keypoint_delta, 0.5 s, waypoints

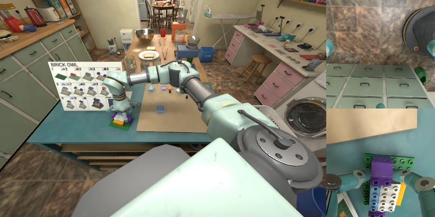R -213 524 375, -3 100 -6, -66 -6 -75, 91, tips 0 -23 146, 18 15 149, -98 57 126. L -538 340 -20, 0 100 0, 85 0 53, 142, tips 0 82 147, 71 -41 147, -71 -41 147. Base. Head -32 50. Camera 1434, 0 77 64, 100 0 0

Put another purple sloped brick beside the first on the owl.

R500502500491500490511502512t500508497i492489496m500499500 L500500500 B500500500 E500500
